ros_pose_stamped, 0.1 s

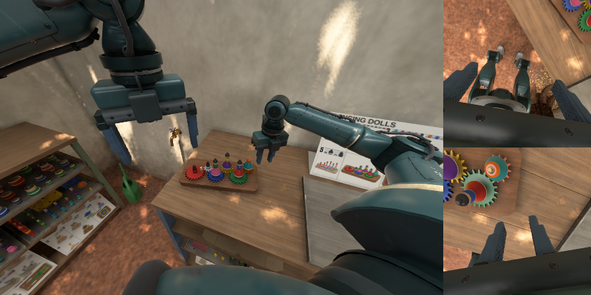R 426 -343 164, 1 0 -100, -17 -99 0, 35. L 352 -14 376, 0 0 -100, 0 -100 0, 110. Base. Camera 109 -33 550, 72 -30 -62, -39 -92 0
right_pose: {position: {x: 0.4264, y: -0.3426, z: 0.1644}, orientation: {x: -0.996, y: 0.086, z: -0.003, w: 0.002}}
right_gripper: {position: 0.0347}
left_pose: {position: {x: 0.3523, y: -0.0141, z: 0.3764}, orientation: {x: 1.000, y: 0.000, z: 0.000, w: 0.000}}
left_gripper: {position: 0.1100}
base: {forward: 0.0000, left: 0.0000, turn_left: 0.000}

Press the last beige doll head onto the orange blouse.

right_pose: {position: {x: 0.3924, y: -0.3821, z: 0.1627}, orientation: {x: -0.989, y: 0.145, z: 0.000, w: 0.003}}
left_pose: {position: {x: 0.3521, y: -0.0141, z: 0.3765}, orientation: {x: 1.000, y: 0.000, z: 0.000, w: 0.000}}
